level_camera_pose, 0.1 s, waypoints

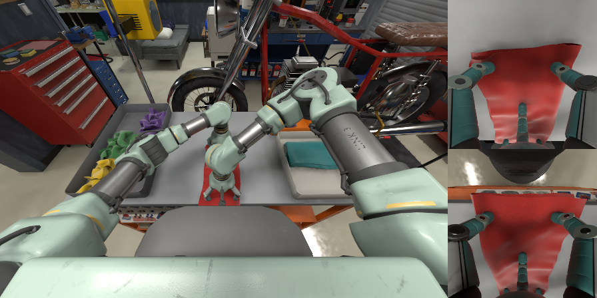R -7 591 241, 0 100 0, -88 -1 48, 105, tips 0 -61 147, 52 31 146, -52 31 146. L -12 590 445, 0 100 0, 86 0 52, 104, tips 0 60 147, 52 -29 147, -52 -30 147. Base. Head 0 52. Camera 1486, 0 79 61, 100 0 0
R498648310500600500412499548105t500500500i500500500m500500500 L497648361500600500586500552104t500500500i500500500m500500500 B500500500 E500500

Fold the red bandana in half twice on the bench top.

R498649309500600500413500549105i501500500m502500500 L497648360500600500586500552104t500501500i499500501m499499500
